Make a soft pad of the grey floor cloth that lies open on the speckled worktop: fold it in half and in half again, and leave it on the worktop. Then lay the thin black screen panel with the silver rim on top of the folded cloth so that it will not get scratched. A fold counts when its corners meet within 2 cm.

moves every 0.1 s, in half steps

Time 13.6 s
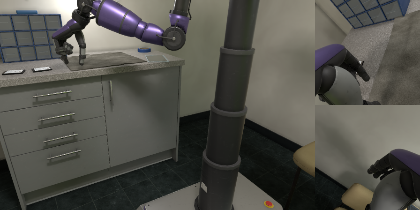C523 R713473562500600500589500546168t526482716i537682718m507683719r478684713l451681680e728446444 L382564572500600501596500473044t526466717i526369719m511424630r483430616l463432604e521529541

L499528496
L500512497498498501500
L499502498
hold
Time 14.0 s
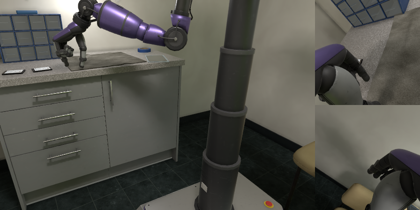C523 R713473562500600500589500546168t526482716i537682718m507683719r478684713l451681680e728446444 L382567572499600500597501474044t526466717i526369719m511424630r483430616l463432604e523529541

hold
L497506500
L497510500500500503500
L499512498
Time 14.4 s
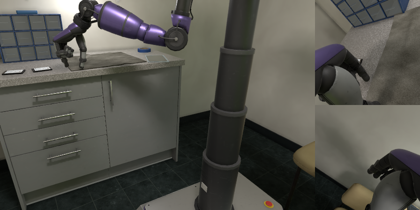C523 R713473562500600500589500546168t526482716i537682718m507683719r478684713l451681680e728446444 L382568572498600500597502474044t526466717i526369719m511424630r483430616l463432604e523530541

L499510498
L499510498
L499512498
L497512500
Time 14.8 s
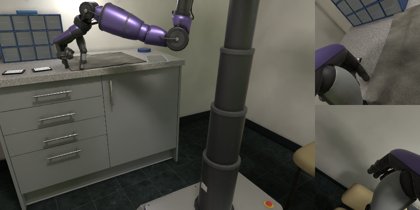C523 R713473562500600500589500546168t526482716i537682718m507683719r478684713l451681680e728446444 L382570571498600500597502474044t526466717i526369719m511424630r483430616l463432604e525530541

L497512500
R498498497 L499500498
hold
hold
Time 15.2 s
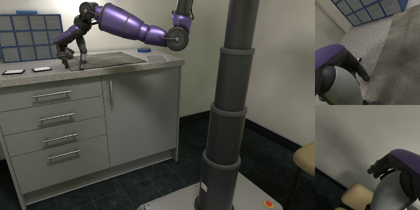C523 R713473561500600500589500546168t526482716i537682718m507683719r478684713l451681680e728446444 L382570572498600500597502474044t526466717i526369719m511424630r483430616l463432604e525530541

hold
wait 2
Lt500498500i500502500
Lt500495500i500505500
Lt500494500i500505500
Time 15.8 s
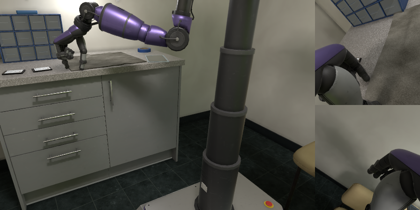C523 R713473561500600500589500546168t526482716i537682718m507683719r478684713l451681680e728446444 L382570572498600500597502474041t526464717i527371720m511424630r483430616l463432604e525530541

Lt500494500i500505500
Lt500494500i500505500
Lt500494500i500505500
Lt500494500i500505500
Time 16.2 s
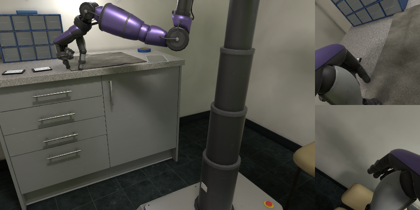C523 R713473561500600500589500546168t526482716i537682718m507683719r478684713l451681680e728446444 L382570572498600500597502474031t527457717i527377720m511424630r483430616l463432604e525530541

Lt500495500i499505500
Lt500495500i499506500
Li499506499
Lt500497500i500507499
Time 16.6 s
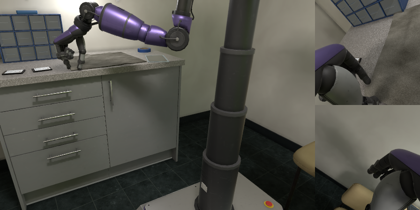C523 R713473561500600500589500546168t526482716i537682718m507683719r478684713l451681680e728446444 L382570572498600500597502474023t526451717i526381720m511424630r483430616l463432604e525530541

Lt500497500i500506500
Lt500497500
Lt500497500i500504500
Lt500496500i500506500
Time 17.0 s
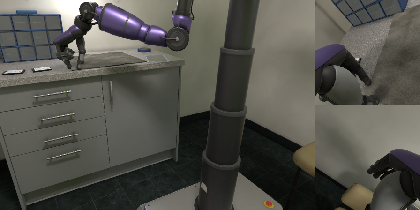C523 R713473561500600500589500546168t526482716i537682718m507683719r478684713l451681680e728446444 L382570572498600500597502474016t527448718i527387720m511424630r483430616l463432604e525530541

Li500506500
Lt499496500i500506500
Lt500496500i501507500
Lt500496500i501507500
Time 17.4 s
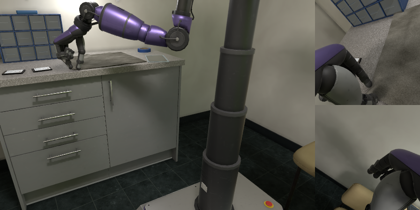C523 R713473561500600500589500546168t526482716i537682718m507683719r478684713l451681680e728446444 L382570572498600500597502474009t526444718i527394720m511424630r483430616l463432604e525530541

Lt500496500i501507499
Lt500496500i501507499
Lt499496500i500506500
Lt500496500
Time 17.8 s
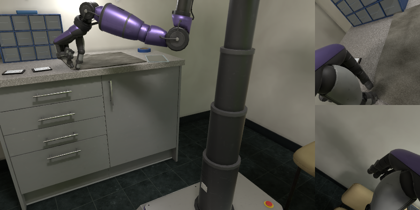C523 R713473561500600500589500546168t526482716i537682718m507683719r478684713l451681680e728446444 L382570572498600500597502474000t526438718i528403720m511424630r483430616l463432604e525530541

Lt500495500i500505500
Lt500495500i501507499
Lt500495500i501507499
Lt500494500i501507499
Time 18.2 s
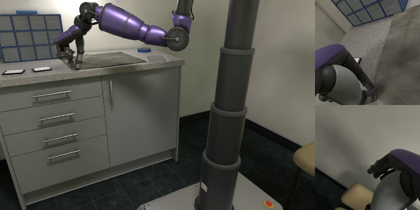C523 R713473561500600500589500546168t526482716i537682718m507683719r478684713l451681680e728446444 L382570572498600500597502474000t526435718i528406721m511424630r483430616l463432604e525530541

Lt500495498
Lt501480494i503520494m500500496r500500496l501500497
Lt503466488i506532488m500501494r500500495l501499495
Lt504458485i507537484r500500495
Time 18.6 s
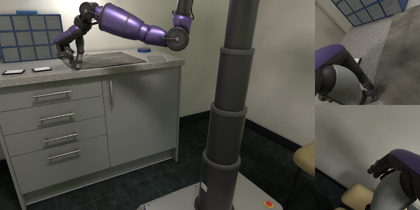C523 R713473561500600500589500546168t526482716i537682718m507683719r478684713l451681680e728446444 L382570572498600500597502474000t527437719i529409720m511424626r483430612l463431601e525530541

Lm500500494r500500495l501499496
Lm500500494r500499495l501499496
Lm500500495r500499495l501499496
Lm500500495r499499495l500499496
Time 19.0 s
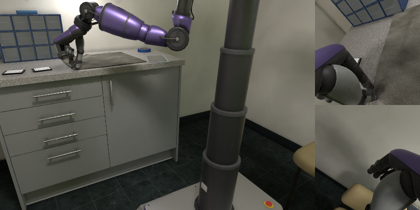C523 R713473561500600500589500546168t526482716i537682718m507683719r478684713l451681680e728446444 L382570572498600500597502474000t527435719i529408720m511424619r483429606l463430596e525530541

Lm501500495r499499495l500499496
Lm501500495r499499495l500499496
L497502500m500499495r500499496l500499496
L493488508502496499500r500498497l500499497
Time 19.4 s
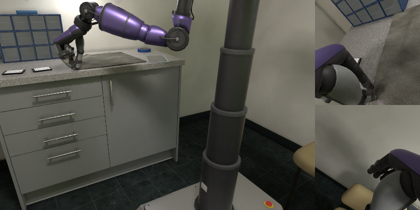C523 R713473561500600500589500546168t526482716i537682718m507683719r478684713l451681680e728446444 L382570572498600500597502474000t527435719i529408720m512424613r483428600l462428591e525530541

L487468523504492499500m500498497r500498498l500499498
L481448540504488499500m500498498r499497498
L476434551503486500500
L473428559503484500500r499498499e484496578
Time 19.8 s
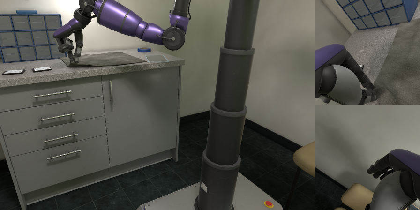C523 R713473561500600500589500546168t526482716i537682718m507683719r478684713l451681680e728446444 L379562578498600504598503481000t526435719i529408720m511422610r483426598l461427589e520529549

L472430562503484500500e481492583
L473432566503484500500e481490580
L473434569504486502500e483488579
L473434569504486502500e481486563
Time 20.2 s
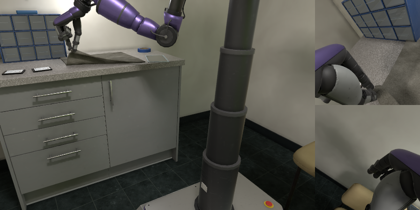C523 R713473561500600500589500546168t526482716i537682718m507683719r478684713l451681680e728446444 L373545594496600507600505496000t526435719i529408720m511421609r482425598l461427589e512526566

L475436572506484501500e472486532
L476440574506484501500e475486537
L478446576506484501500
L478448580506484501500
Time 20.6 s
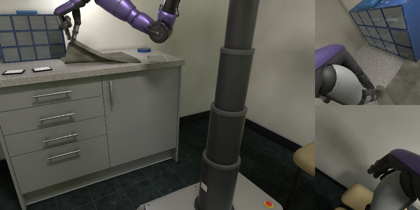C523 R713473561500600500589500546168t526481716i537682718m507683719r478684713l451681680e728446444 L368532611494599511599505510000t526435719i529408720m511421609r482425598l461427589e503522576

L480450582507484502500
L479460584508480501500
L477470584508478501500
L469490587508476501500
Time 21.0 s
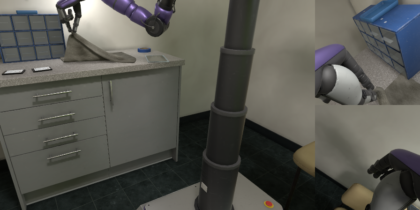C523 R713473561500600500589500546168t526482716i537682718m507683719r478684713l451681680e728446444 L364523630492598516596504526000t525435719i529408720m511421609r482425598l461427589e499514594

L462512585511474501500
L455538573510474500500
L450556556507476499500t505460485e507482538
L447568539504480502500
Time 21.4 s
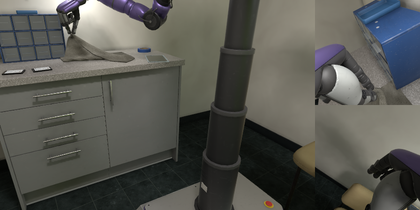C523 R713473561500600500589500546168t526482716i537682718m507683719r478684713l451681680e728446444 L355530647491597520589499546000t525435719i529408720m511421609r482425598l461427589e495506608

L446578524504484502500
L448584515502490503500
L448586505501494504500
L452584497e491520456
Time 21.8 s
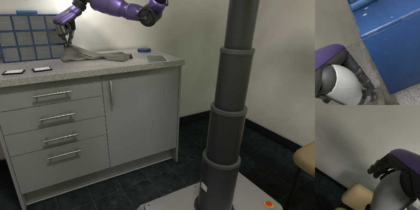C523 R713473561500600500589500546168t526482716i537682718m507683719r478684713l451681680e728446444 L344547651491598520585497553000t525435719i529408720m511421609r482425598l461427589e488501609

L454584490e478532419
L462576484e484530427
L469560483e496524450
L481534489e508522468
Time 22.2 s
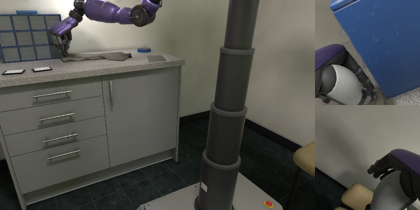C523 R713473561500600500589500546168t526481716i537682718m507683719r478684713l451681680e728446444 L337562650490598519584498554000t525435719i529408720m511421609r482425598l461427589e478503596

hold
R499498498 L496502495
hold
hold
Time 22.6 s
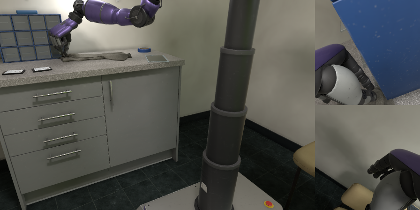C523 R713473561500600500589500546168t526482716i537682718m507683719r478684713l451681680e728446444 L335564649488597521584499553000t525435719i529408720m511421609r482425598l461427589e478504594

hold
hold
L497502500
R496498498 L497504500
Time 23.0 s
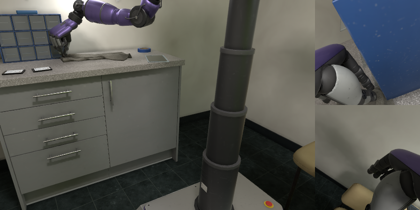C523 R713473561500600500589500546168t526482716i537682718m507683719r478684713l451681680e728446444 L335564649488597521585499553000t525435719i529408720m511421609r482425598l461427589e478504593

hold
hold
hold
Lt505462486i507536485m500500501
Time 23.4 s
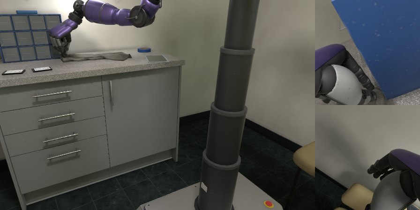C523 R713473561500600500589500546168t526482716i537682718m507683719r478684713l451681680e728446444 L335565649488597521585499553000t525435719i529408720m511421609r482425598l461427589e478504593

Lt504479491i504518492m500502505r500501503l501502503
Lt502504497i499490500m500500509r500502507l501502506
Lt502519499i498476499m500501517r500504515l502504513
Lt501522500i496474499m500501514r500503513
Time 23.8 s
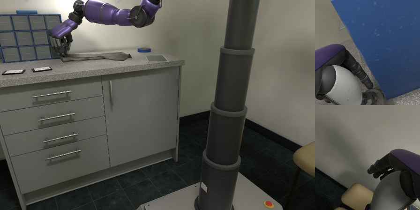C523 R713473561500600500589500546168t526482716i537682718m507683719r478684713l451681680e728446444 L335565649488597521584499553011t527445717i528393720m511423624r482429610l462431599e478504593

Lt500521501
Lt500512500i499494500m499500503r500500504l500500503
Lt500503500m499500502r500500502
Lt500496500i500501500
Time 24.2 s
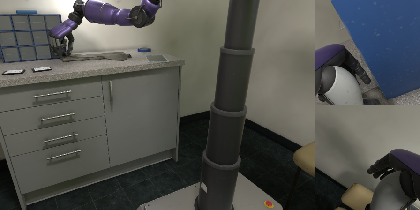C523 R713473561500600500589500546168t526482716i537682718m507683719r478684713l451681680e728446444 L335565649488597521584499553032t527460717i526381719m511423629r482429615l462431604e478504593

Lt500494501
hold
hold
L496500498
hold
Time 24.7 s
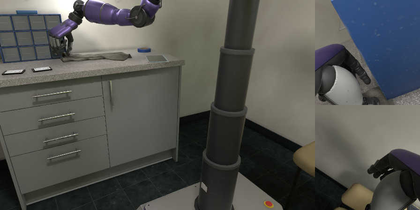C523 R713473561500600500589500546168t526482716i537682718m507683719r478684713l451681680e728446444 L335565649488597521584499554026t527454718i527381719m511424630r482429616l462431604e478504593

L498494497
L501480494
L505466491
R499498498 L510456487
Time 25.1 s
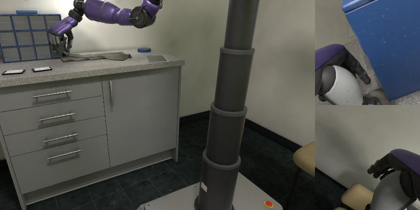C523 R713473561500600500589500546168t526482716i537682718m507683719r478684713l451681680e728446444 L336560648488597521584499554026t527454718i527381719m511424630r482429616l462431604e479505593

L519452482498500497500
L534450476495502496500
L554452476491504495500t500506500i500494500
L576466484489504493500t499512500i500489500
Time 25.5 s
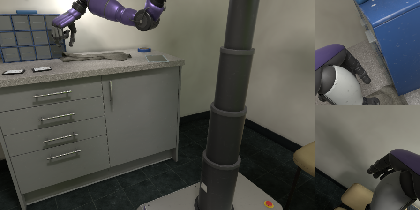C523 R713473561500600500589500546168t526482716i537682718m507683719r478684713l451681680e728446444 L344549643488598518585501553027t527455718i527380719m511424630r482429616l462431604e484509592

L592480495492502493500
L600492498491502492500i500494500
L600494501493504491500
L600494501491504489500i499499500
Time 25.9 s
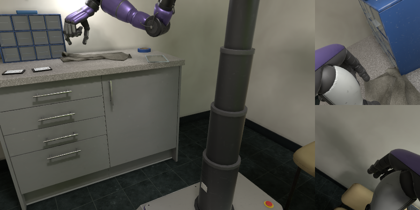C523 R713473562500600500589500546168t526482716i537682718m507683719r478684713l451681680e728446444 L369545642489599512586503551043t526466718i527370719m510423630r482429616l462431604e500516590

L601494500491504489500i499500500e566520500
L600496501491504489500e564518498
L601502500493504488500e567518501
L600512501493502488500e571518500
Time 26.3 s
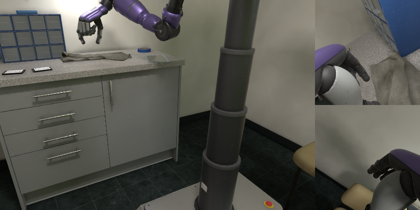C523 R713473561500600500589500546168t526482716i537682718m507683719r478684713l451681680e728446444 L392544642491599507587504549043t526466718i527370719m510423630r482429616l462431604e514522588

L601518503494502489500e575516495
L601520503494502489500e578512493
L601520503494504489500e578510493
L601520503e579510492
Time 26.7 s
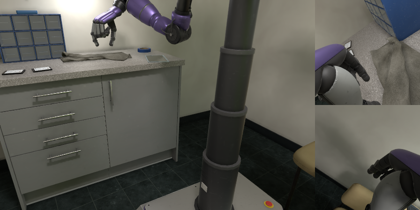C523 R713473561500600500589500546168t526482716i537682718m507683719r478684713l451681680e728446444 L415548642494600503588504548043t526466718i527370719m510423630r482429616l462431604e529525584

L598520502495502491500e578508490
L594518503495502491500e572504492
L584516503495502491500e572498498
L567514501495502491500e578492516
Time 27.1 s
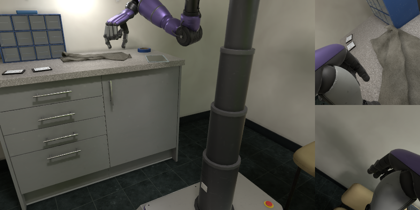C523 R713473561500600500589500546168t526482716i537682718m507683719r478684713l451681680e728446444 L435551643496600501588503547043t526466718i527370719m510423630r482429616l462431604e544527579

L544508501e573486529
L523506500e547490524
Le523494513
hold
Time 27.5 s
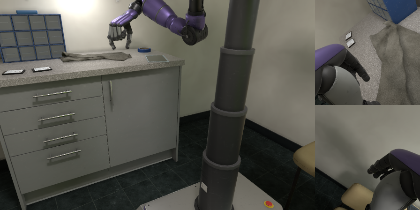C523 R713473561500600500589500546168t526482716i537682718m507683719r478684713l451681680e728446444 L439552643498600500589502547043t526466718i527370719m510423630r482429616l462431604e553526582

L496500498
hold
hold
L499498498
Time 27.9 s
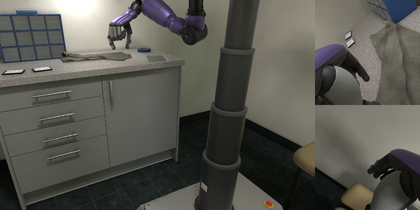C523 R713473561500600500589500546168t526482716i537682718m507683719r478684713l451681680e728446444 L440552643499600500589501546043t526466718i527370719m510423630r482429616l462431604e552525583

L499498498
L499498498
hold
hold
L497524500500498500500e540492512
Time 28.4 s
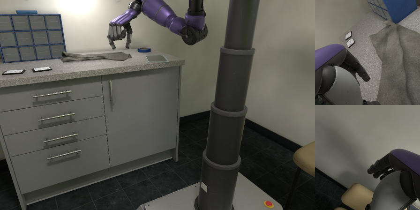C523 R713473561500600500589500546168t526482716i537682718m507683719r478684713l451681680e728446444 L440552643499600500589501546043t526466718i527370719m510423630r482429616l462431604e552525583

L498550501499496498500e559486520
L500568503e551490506
L500570503498496504500
L499560498
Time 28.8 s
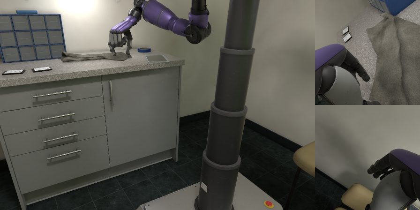C523 R713473562500600500589500546168t526482716i537682718m507683719r478684713l451681680e728446444 L440565643500600499587501549043t526466718i527370719m510423630r482429616l462431604e558524586

L500544497
L499522498
L497506500
L496504498500500500500t501500500l501500500
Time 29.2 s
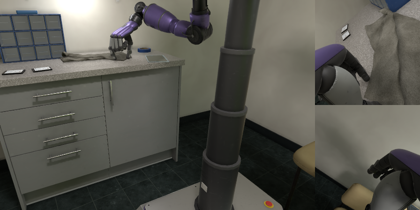C523 R713473561500600500589500546168t526482716i537682718m507683719r478684713l451681680e728446444 L440571643499600499587502549043t525466718i527370719m510423630r482429616l462431604e560524584

L498502497
hold
Lt501492500i500504500
L497502500t500491500i500505500
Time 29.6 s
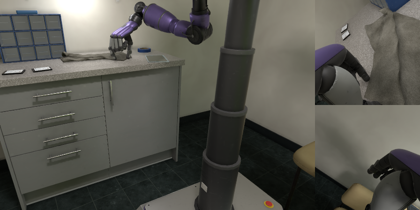C523 R713473561500600500589500546168t526482716i537682718m507683719r478684713l451681680e728446444 L440571643499600499587501549042t526465718i527371719m510424630r482429616l463431604e560524584

Lt500491500
Lt500492500i500505500
Lt500492500i500505500
Lt500492500i499505500
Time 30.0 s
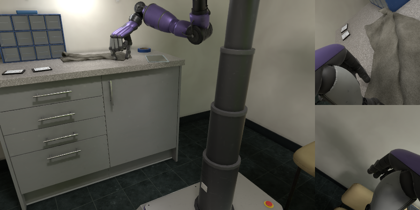C523 R713473561500600500589500546168t526482716i537682718m507683719r478684713l451681680e728446444 L440570643499600499587501549030t526456718i527376720m511424630r482429616l463431604e560524584

Lt500492500i499505500
Lt500493499i499505500
Lt500493499i500506500
Lt500494500i500506500
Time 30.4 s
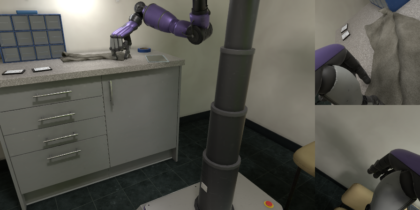C523 R713473561500600500589500546168t526482716i537682718m507683719r478684713l451681680e728446444 L440571643499600499587501549020t526448718i527381720m511424630r482429616l463431604e560524584

Lt500496500i500507500
Lt500496500i500507500
Lt500494499i500507499
Li500507499
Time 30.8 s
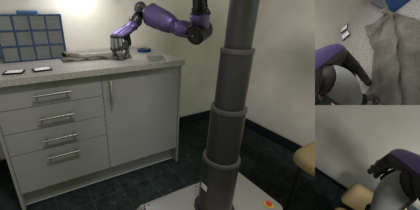C523 R713473561500600500589500546168t526482716i537682718m507683719r478684713l451681680e728446444 L440570643499600499587501549012t526444718i527388720m511424630r482429616l463431604e560524584

Lt500495500i500507500
Lt500496500
Lt500496500i500505500
Lt500495500i501507500
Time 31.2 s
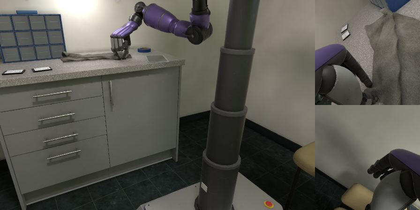C523 R713473561500600500589500546168t526482716i537682718m507683719r478684713l451681680e728446444 L440571643499600499587501549004t526440718i527395720m511424630r482429616l463431604e560524584

Lt500495500
Lt500494500i501507500
Lt500494499i501507499
Lt500493499i501507499
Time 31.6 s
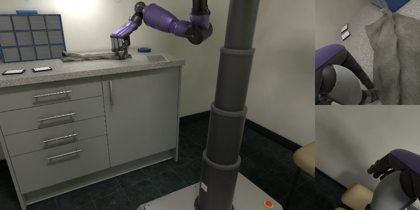C523 R713473561500600500589500546168t526482716i537682718m507683719r478684713l451681680e728446444 L440570643499600499587501549000t526434718i529403720m510424630r482429616l463431604e560524584

Lt500494500i501507500
Li500506500
Lt500491497i501509497m500500499r500500499
Lt502475492i504524492m501500495r500500496l500500497
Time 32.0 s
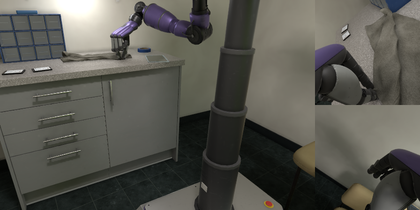C523 R713473561500600500589500546168t526482716i537682718m507683719r478684713l451681680e728446444 L440570643499600499587502549000t526434719i528405721m510423630r482429616l463431604e560524584

Lt503463486i506536485m501501494r500500495l501499495
Lt504459484i507541483m500501494r500500495
Lm500500494r500500495l501499496
Lm500500494r500499495l501499496
